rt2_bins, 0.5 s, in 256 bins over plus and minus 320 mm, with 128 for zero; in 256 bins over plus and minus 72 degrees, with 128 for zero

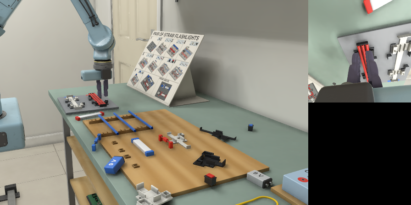R 472 67 61, 0 0 -100, -100 2 0, 11. Base. Camera 155 -1004 333, 42 87 -27, 90 -44 0

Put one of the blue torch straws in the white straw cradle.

0 128 128 128 128 128 128 215 128 82 128
